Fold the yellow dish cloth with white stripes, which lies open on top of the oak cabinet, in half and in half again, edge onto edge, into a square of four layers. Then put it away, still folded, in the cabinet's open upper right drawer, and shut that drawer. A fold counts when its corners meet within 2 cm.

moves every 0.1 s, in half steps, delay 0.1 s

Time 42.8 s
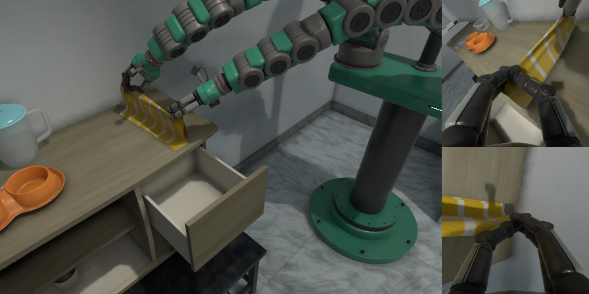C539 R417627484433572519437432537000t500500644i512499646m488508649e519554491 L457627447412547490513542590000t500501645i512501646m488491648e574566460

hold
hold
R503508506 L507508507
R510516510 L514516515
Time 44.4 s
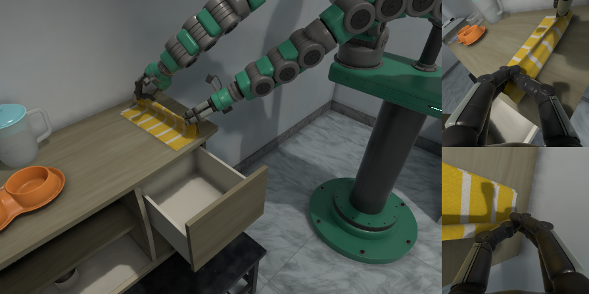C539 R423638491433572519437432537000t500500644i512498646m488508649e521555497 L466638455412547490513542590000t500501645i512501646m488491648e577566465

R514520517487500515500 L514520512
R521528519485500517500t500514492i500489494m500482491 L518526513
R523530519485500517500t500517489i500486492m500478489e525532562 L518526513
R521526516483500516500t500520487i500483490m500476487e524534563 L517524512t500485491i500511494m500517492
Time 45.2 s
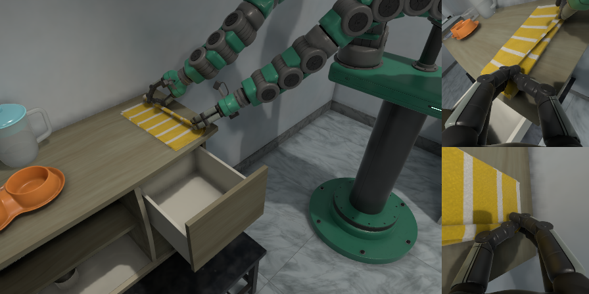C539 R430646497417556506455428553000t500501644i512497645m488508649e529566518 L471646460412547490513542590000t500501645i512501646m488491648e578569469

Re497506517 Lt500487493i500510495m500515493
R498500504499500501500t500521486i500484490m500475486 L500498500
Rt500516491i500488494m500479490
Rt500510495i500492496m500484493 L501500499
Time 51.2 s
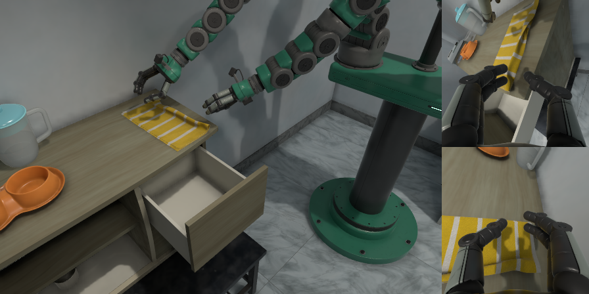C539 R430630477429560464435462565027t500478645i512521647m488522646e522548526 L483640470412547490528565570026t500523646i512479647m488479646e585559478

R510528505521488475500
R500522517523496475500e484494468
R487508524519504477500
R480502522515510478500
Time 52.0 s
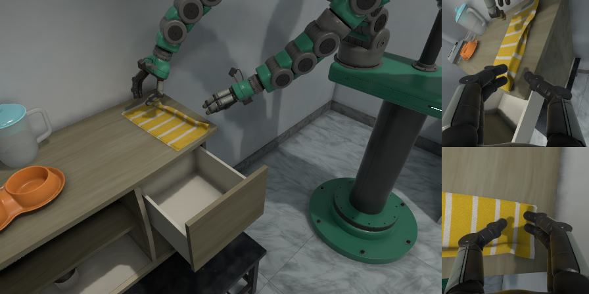C539 R427634481453586480424472559027t500478645i512521647m488522646e515547514 L483640470412547490528565570026t500523646i512479647m488479646e585559478

R500490486508510482500
R508490482505510482500
R512488475503508483500 L500500500
R518492472505508482500
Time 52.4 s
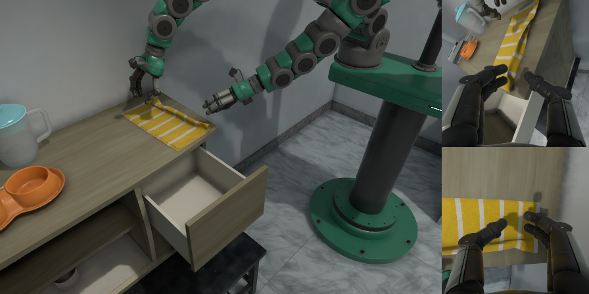C539 R428632478465593487426480564027t500478645i512521647m488522646e511548506 L483640470412547490528565570026t500523646i512479647m488479646e585559478

R519488471505506485500e490514471
R524490470505506485500e491512476
R528492468503504483500
R532494467502504484500 L500500500
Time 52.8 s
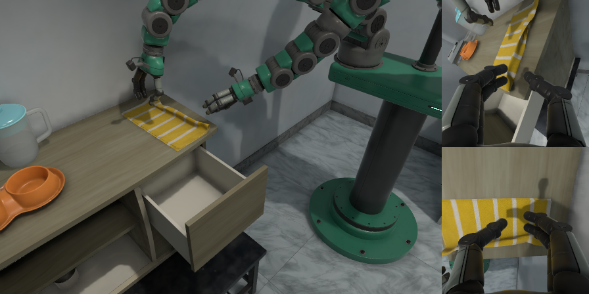C539 R434630472476597492427487567027t500478645i512521647m488522646e509551500 L483640470412547490528565570026t500523646i512479647m488479646e585559478

R531492471503504486500
R528496474503502486500 L500500500
R526502481502502487500e492520488
R521514491502504487500e489522497 L500502500
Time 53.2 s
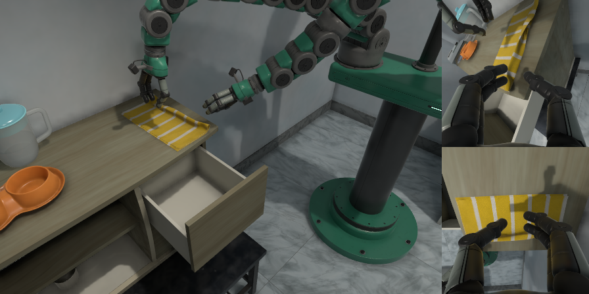C539 R440629466486599494427494568027t500478645i512521647m488522646e509555494 L483640470412547491528565570026t500523646i512479647m488479646e585559478

R514518500502504490500e487526501
R507522507500504492500 L500500500
R504520510500504492500
R501518510
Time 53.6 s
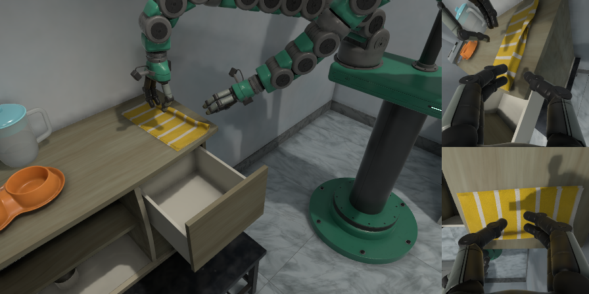C539 R443633466492600495429498570027t500478645i512521647m488522646e507559494 L483640470412547491528565570026t500523646i512479647m488479646e585559478

R500514506500502497500
R500508503
hold
hold
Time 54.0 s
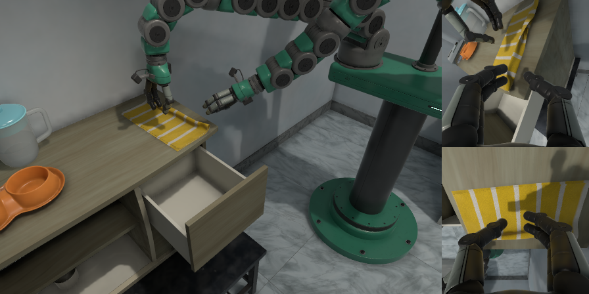C539 R443635467495600495430500571027t500478645i512521647m488522646e505562495 L483640470412547491528565570026t500523646i512479647m488479646e585559478

R500508500501500499500t500498500i500502500m500501500 L516482491i500499500m500499500
R500520500t500493500i500507500m500507500 L533466477t500506500i500493500m500493500
R500532500501500499500t500492500i500507500 L550464448509500497500t500508500i500492500m500492500
R499538501503500497500t500494500 L560474424517500495500e542450405
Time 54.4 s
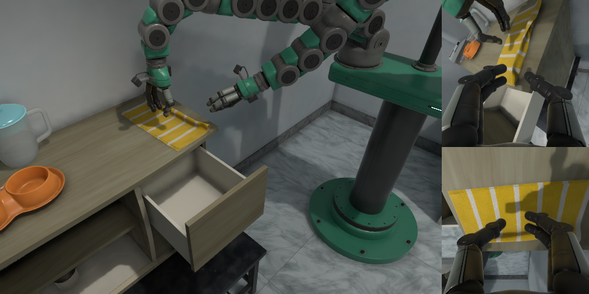C539 R443638467496600496430500571034t500474645i512525647m488525646e505564495 L488636467412547491528565571032t500525646i512476647m488476646e588555476

R499540499 L562490406524500491500e543464380
R500540500501498499500 L558504398529500490500e542478367
R501532501501498499500 L552510398530500491500e541492365
R500520500 L548510405527500491500e542500372
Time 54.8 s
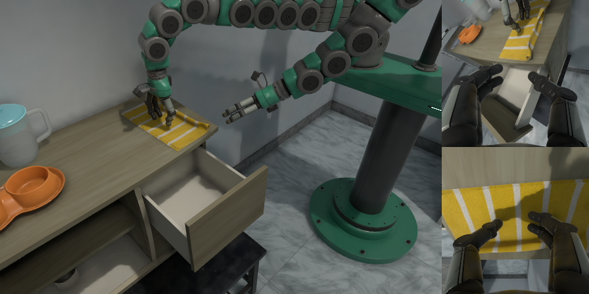C539 R443646468497600498429500571042t500470645i512528647m488528646e503571494 L500634447415552500530550581042t500530646i512471647m488471646e597547453

R500512500 L545510411526500492500e543504382
R500508500 L545510411524500494500e538504401
R500508500 L545510408526500492500e534502410
Ri500501500m500501501 L548510402527500491500e529502412
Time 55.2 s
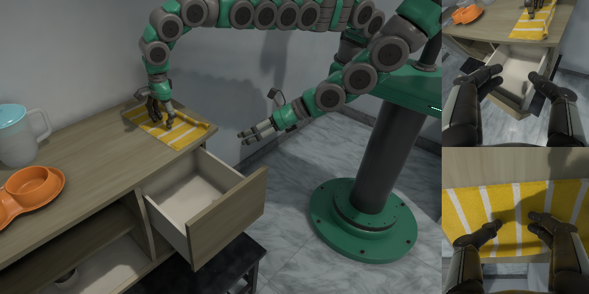C539 R443648468497600498429499571042t500470645i512528647m488528646e503572493 L510636427418556510532532589042t500530646i512471647m488471646e605548428

R500508500 L552514398530502491500
L554526397533502491500
L544540404533500491500
L521566420524500494500
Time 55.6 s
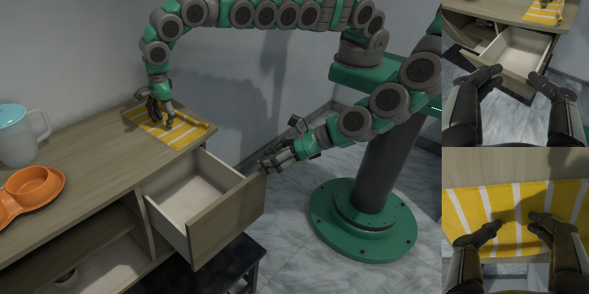C539 R443648468497600498429499571042t500469645i512529646m488528646e503572493 L521641406422558523534509594042t500530646i512471647m488471646e611550409

L500594445
Rt500501500m500502501 L481602465504500502500
Ri500501500 L474600484
Rt500501501 L475574494
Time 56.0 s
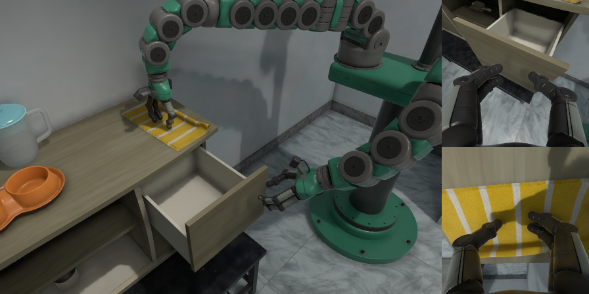C539 R443648468497600498429499571042t500470645i512529646m488528646e503572493 L520660395424558529535499594042t500530646i512471647m488471646e609568395

Rm500502502 L483544497
Rt500501501 L492522500
hold
R500510500
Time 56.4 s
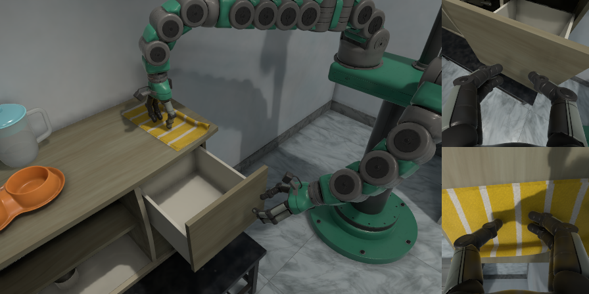C539 R443648468497600498429499571042t500470646i512529646m488528647e503572493 L517669394423558528534500594042t500530646i512471647m488471646e605579393

hold
Rt500501500m500503501
Rt500503500m500501501
Rt500507499i500495500m500495500
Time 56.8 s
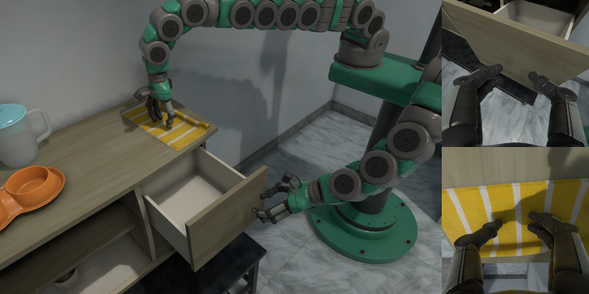C539 R443648468497600498429499571042t500470646i512529646m488528647e503572493 L517668394423557528534500594042t500530646i512471647m488471646e605579393

R500508500m500494500
Rt500506500
R501506499t500505500i500495500m500494500
R501506499t500505500i500495500
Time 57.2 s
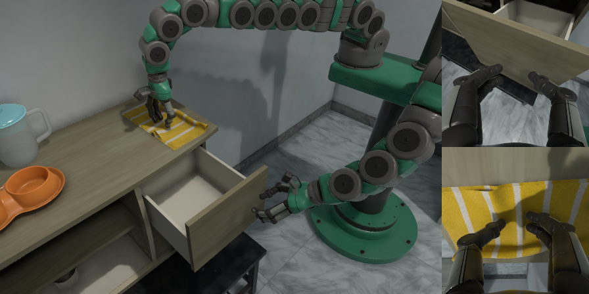C539 R443648468497600498429499571032t500476646i512525646m488525647e503572493 L517668394423557528534500594042t500530646i512471647m488471646e605579393

Rt500505500m500495500
Rt500505500i500495500m500495500
Rt500505500i500495500m500495500
Rt500505500m500495500
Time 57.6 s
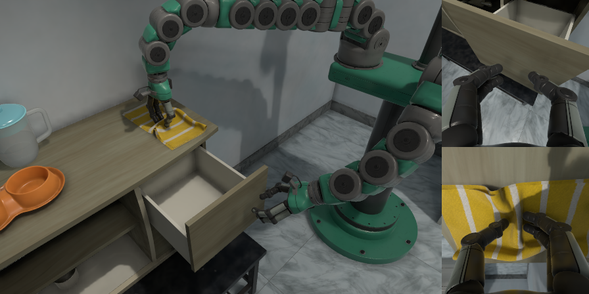C539 R443648468497600498429499571021t500482645i512519646m488520646e503572493 L517668394423557528534500594042t500530646i512471647m488471646e605579393

R500508500t500505500i500495500m500495500
Rt500505500i500495500m500496500
R500506500t500504500m500496500
Rt500504500i500495500m500496500
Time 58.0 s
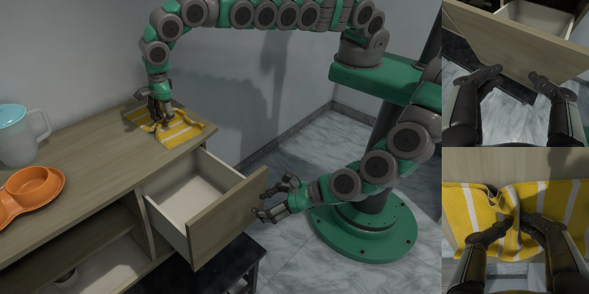C539 R443648468497600498429499571010t500487645i512514646m488515646e503572493 L517668394423557528534500594042t500530646i512471647m488471646e605579393

Rt500504500i500495500
Rt500504500i500495500m500496500
Rt500504501i500495500
Rt500504501i500495500m500497501
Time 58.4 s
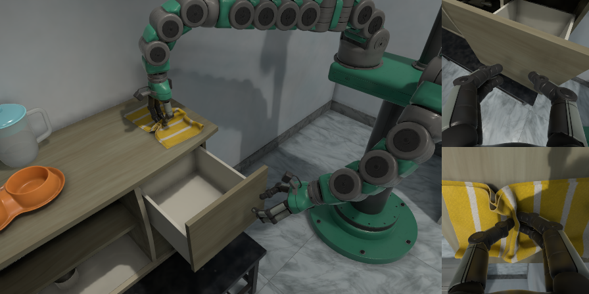C539 R443648468497600498429499571002t500491645i512510647m488511646e503572493 L517668394423557528534500594042t500530646i512471647m488471646e605579393

R500508500t500499500i500494500m500496501
Ri500493499m500495500
R500508500t500499499i500497499m500494500
R501506499m500494500
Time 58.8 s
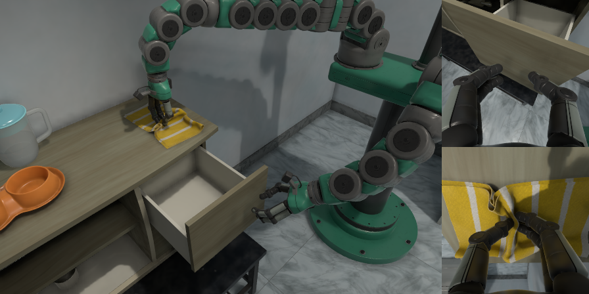C539 R443648468497600498429499571001t500490646i512507648m488508647e503572494 L517668394423557528534500594042t500530646i512471647m488471646e605579393

Rm500494500
R501508499i500497499m500499499
Rt500507497i500493497m500496497
Rt500512495i500490496m500492496
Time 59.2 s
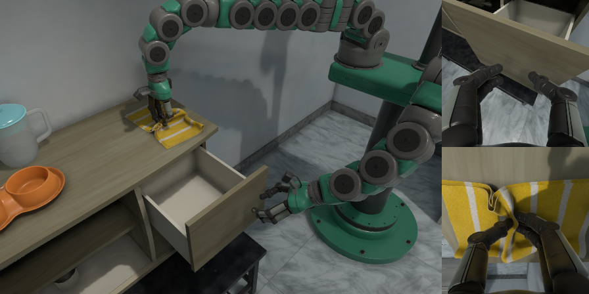C539 R443648468497600498429499571000t500489646i512507647m488506647e503572493 L517668394423557528534500594042t500530646i512471647m488471646e605579393

R501506499t500514494i500488495m500489496
Rt500514494m500490496
hold
hold
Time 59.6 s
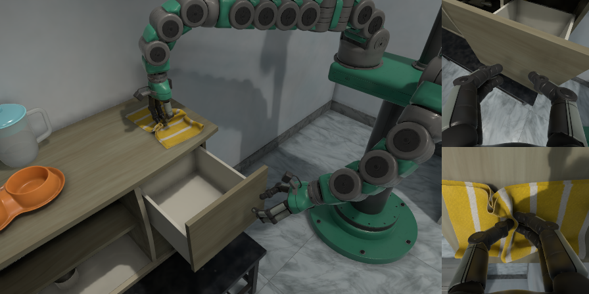C539 R443648468497600498429499571000t500490645i512505647m488505646e503572493 L517668394423557528534500594042t500530646i512471647m488471646e605579393

R500506500
R500508500
hold
hold
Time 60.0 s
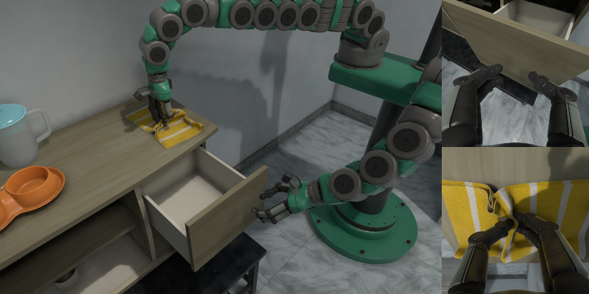C539 R443648468497600498429499571000t500490645i512505647m488505646e503572493 L517668394423557528534500594042t500530646i512471647m488471646e605579393

R500506500
hold
hold
hold
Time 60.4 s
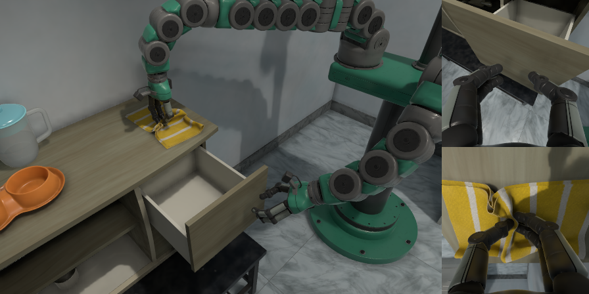C539 R443648468497600498429499571000t500490645i512505647m488505646e503572493 L517668394423557528534500594042t500530646i512471647m488471646e605579393

hold
R500508500
hold
hold
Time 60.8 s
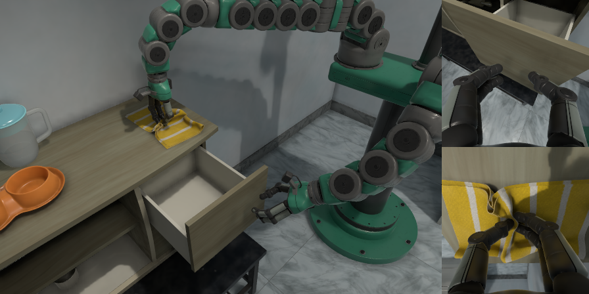C539 R443648468497600498429499571000t500490645i512505647m488505646e503572493 L517668394423557528534500594042t500530646i512471647m488471646e605579393

R501496501
R503492503
R504478502
R506462503
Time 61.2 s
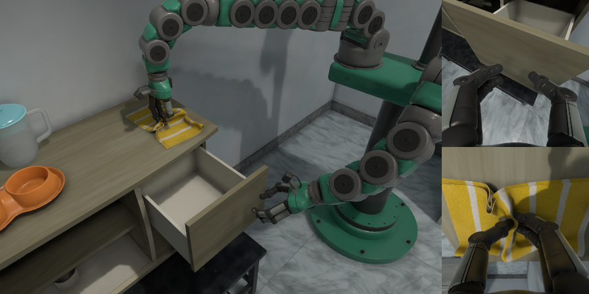C539 R444647468497600498429500571000t500491645i512505647m488505646e503571494 L517668394423557528534500594042t500530646i512471647m488471646e605579393

R504452504
R504450504
R504454504501502499500
R505458506
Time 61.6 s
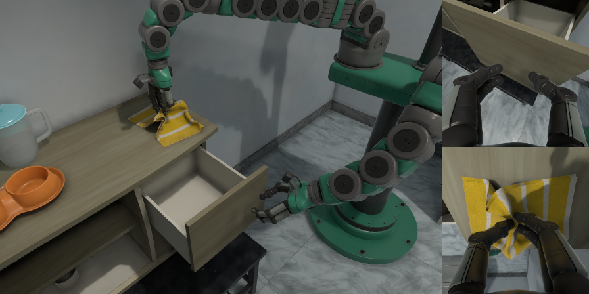C539 R445637469497600498429499571000t500491645i512505647m488505646e505564494 L517668394423557528534500594042t500530646i512471647m488471646e605579393

R506470503
R504480502
R501492501
hold
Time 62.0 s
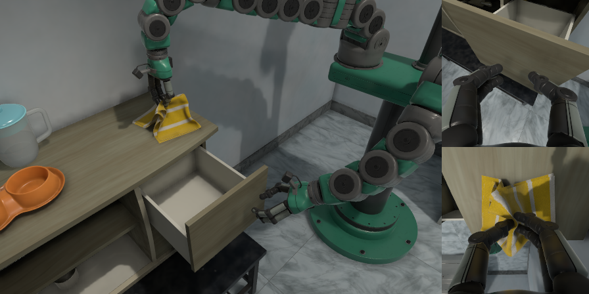C539 R445631469497600498430499571000t500491645i512505647m488505646e505561495 L517668394423557528534500594042t500530646i512471647m488471646e605579393

hold
hold
hold
R501492501
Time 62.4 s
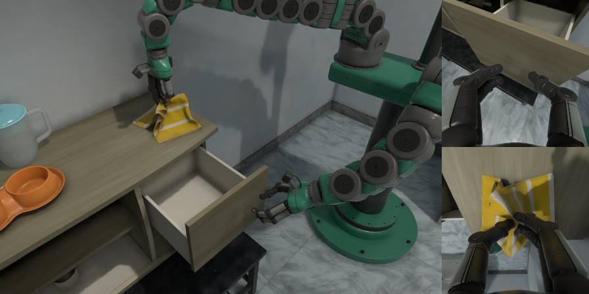C539 R445631470498600498430499571000t500491645i512505647m488505646e505562495 L517668394423557528534500594042t500530646i512471647m488471646e605579393

R503482503
R506468503499500501500
R507458504
R510452507499500501500
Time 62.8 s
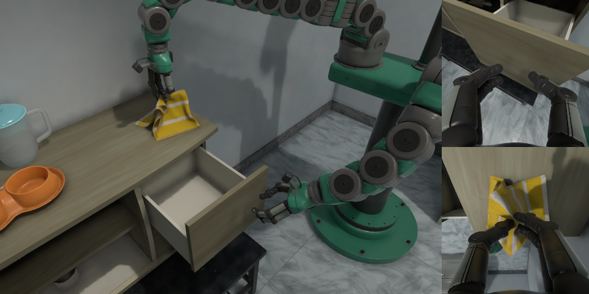C539 R446626470497600498430499571000t500491645i512505647m488505646e506558495 L517668394423557528534500594042t500530646i512471647m488471646e605579393

R508450509499500501500
R508446509499500501500
R507450507499500501500
R504464504
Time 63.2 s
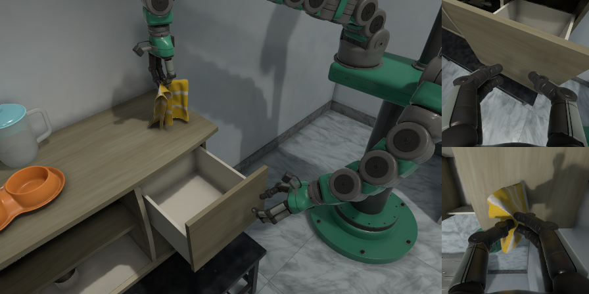C539 R448615472495600496430499571000t500491645i512505647m488505646e509549497 L517668394423557528534500594042t500530646i512471647m488471646e605579393

R503478503
R501492501
hold
hold
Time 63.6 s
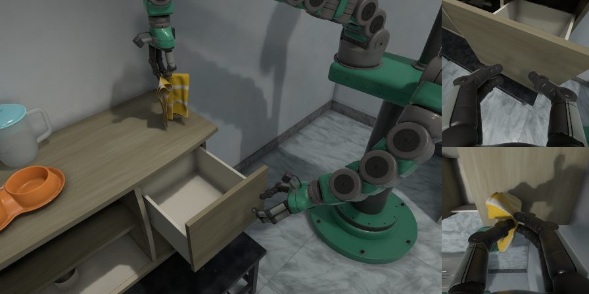C539 R449611472495600496430499571000t500491645i512505647m488505646e510547498 L517668394423557528534500594042t500530646i512471647m488471646e605579393

hold
hold
hold
R500500500499500501500
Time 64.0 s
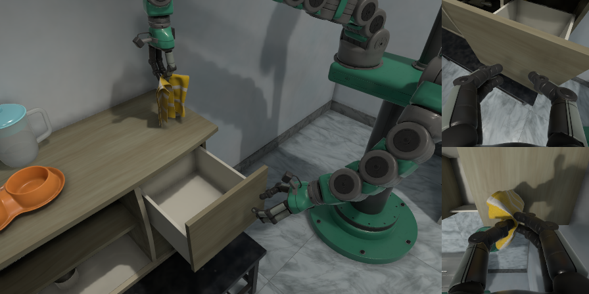C539 R449611472495600496430499571000t500491645i512505647m488505646e510547498 L517668394423557528534500594042t500530646i512471647m488471646e605579393

hold
hold
hold
hold
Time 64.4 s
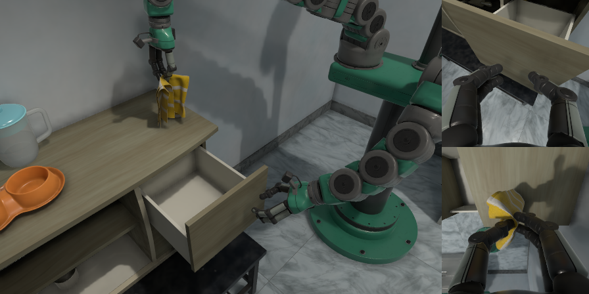C539 R449611472495600496430499571000t500491645i512505647m488505646e510546498 L517668394423557528534500594042t500530646i512471647m488471646e605579393

hold
hold
hold
hold
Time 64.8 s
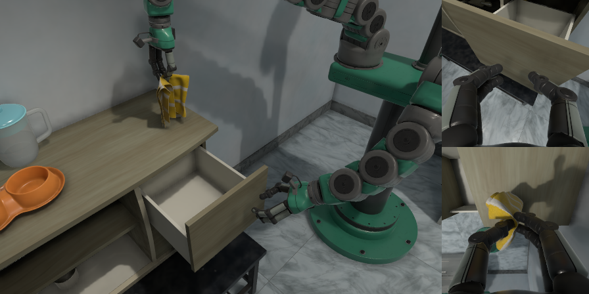C539 R449611472495600496430499571000t500491645i512505647m488505646e510546498 L517668394423557528534500594042t500530646i512471647m488471646e605579393

hold
hold
hold
hold
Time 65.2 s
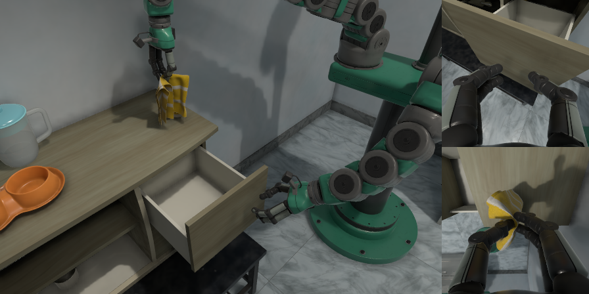C539 R449611472495600496430499571000t500491645i512505647m488505646e510546498 L517668394423557528534500594042t500530646i512471647m488471646e605579393

hold
hold
hold
hold
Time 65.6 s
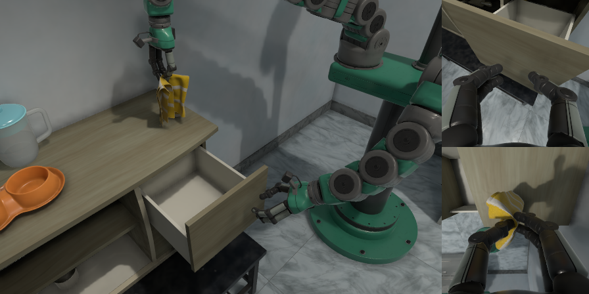C539 R449611472495600496430499571000t500491645i512505647m488505646e510546498 L517668394423557528534500594042t500530646i512471647m488471646e605579393

hold
hold
hold
hold
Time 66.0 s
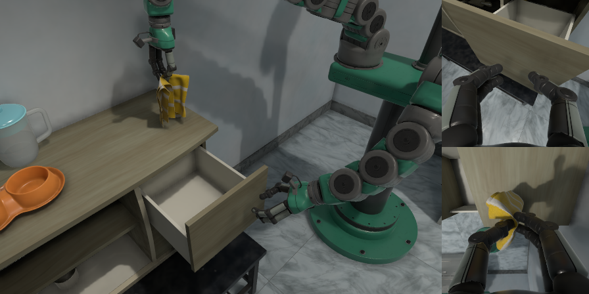C539 R449611472495600496430499571000t500491645i512505647m488505646e510546498 L517668394423557528534500594042t500530646i512471647m488471646e605579393

hold
hold
hold
hold
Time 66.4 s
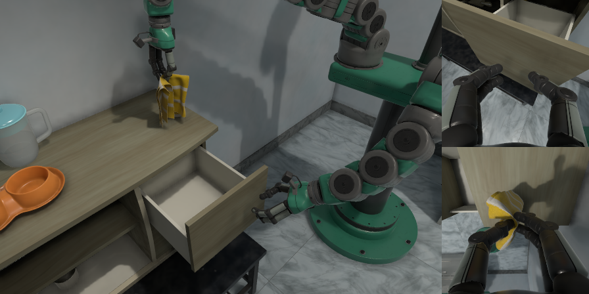C539 R449611472495600496430499571000t500491645i512505647m488505646e510546498 L517668394423557528534500594042t500530646i512471647m488471646e605579393

hold
hold
Ri500504500
hold
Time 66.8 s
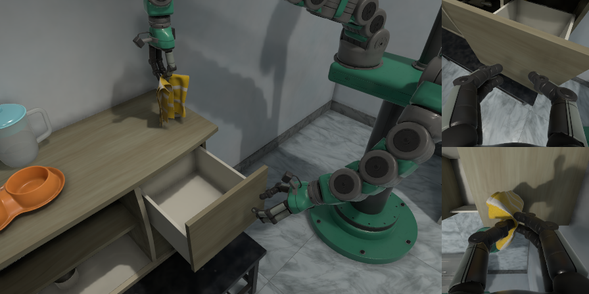C539 R449611472495600496430499571000t500491645i512505647m488505646e510546498 L517668394423557528534500594042t500530646i512471647m488471646e605579393

Ri500504500
Ri500504499
Ri500504499
Ri500504499
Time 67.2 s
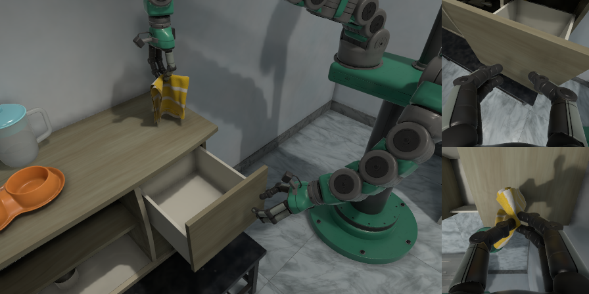C539 R449611472495600496430499571000t500493645i512512647m488506647e510546498 L517668394423557528534500594042t500530646i512471647m488471646e605579393

Ri500505500
Ri500506500
hold
hold
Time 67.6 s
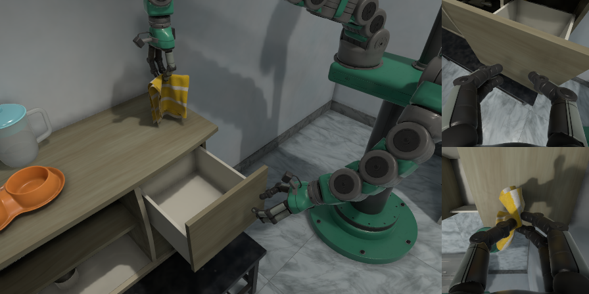C539 R449611472495600496430499571002t500493645i512517646m488506647e510546498 L517668394423557528534500594042t500530646i512471647m488471646e605579393

hold
hold
hold
hold
